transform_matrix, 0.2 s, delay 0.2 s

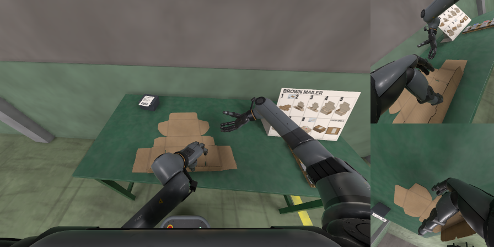R 635 -233 120, 18 98 -11, -2 -11 -99, 96, tips 17 -13 122, 29 106 123, 6 107 125, -18 107 121. L 369 -60 142, 13 -23 -97, -79 56 -23, 70, tips 17 -4 123, 27 -90 125, 6 -90 124, -17 -91 121. Base. Head 0 49. Camera 128 0 667, 66 0 -75, 0 -100 0
right matrix: 0.984 -0.020 0.175 0.635 -0.176 -0.107 0.978 -0.233 0.000 -0.994 -0.109 0.120; gripper: 0.096; thumb: 0.017 -0.013 0.122; index: 0.029 0.106 0.123; middle: 0.006 0.107 0.125; ring: -0.018 0.107 0.121
left matrix: -0.596 -0.793 0.126 0.369 -0.796 0.562 -0.225 -0.060 0.108 -0.234 -0.966 0.142; gripper: 0.070; thumb: 0.017 -0.004 0.123; index: 0.027 -0.090 0.125; middle: 0.006 -0.090 0.124; ring: -0.017 -0.091 0.121
base: 0.000 0.000 0.000
head: -0.002 0.852

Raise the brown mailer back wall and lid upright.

right matrix: 0.984 -0.020 0.175 0.635 -0.177 -0.107 0.978 -0.233 0.000 -0.994 -0.109 0.120; middle: 0.006 0.106 0.125
left matrix: -0.206 -0.974 0.095 0.378 -0.978 0.201 -0.061 -0.001 0.040 -0.106 -0.994 0.144; thumb: 0.017 -0.003 0.123; index: 0.028 -0.090 0.125; middle: 0.006 -0.091 0.124; ring: -0.016 -0.091 0.121
head: -0.005 0.854
